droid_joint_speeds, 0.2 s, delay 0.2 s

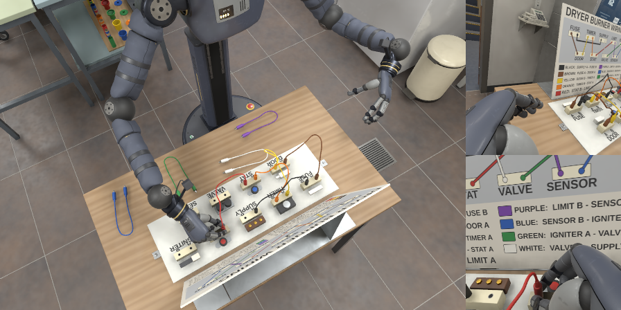R joints 26 46 -27 66 101 -33 -5, 639 -356 42, 23 67 -71, 97 -22 11, 0, tips 16 36 124, 16 57 125, 7 45 63, -10 43 56, -22 42 51. L joints 17 31 3 88 88 -74 0, 538 236 140, -15 -79 -59, -96 25 -9, 96, tips 15 12 123, 21 -106 124, 4 -106 125, -13 -107 122, -28 -104 102. Torso joints 763. Camera 941 -442 1131, -42 20 -89, 51 86 -4

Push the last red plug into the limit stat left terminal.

[0.00, 0.03, -0.02, 0.06, -0.03, 0.01, 0.08, 1.00, 0.000, 0.000, 0.000, 0.000, 0.000, 0.000, 0.000, 0.000, 0.000, 0.000, 0.000, 0.000, 0.000, 0.000, 0.000, 0.00, 0.00, 0.00, 0.00, 0.00, 0.00, 0.00, 0.00, 0.000, 0.000, 0.000, 0.000, 0.000, 0.000, 0.000, 0.000, 0.000, 0.000, 0.000, 0.000, 0.000, 0.000, 0.000, 0.000]
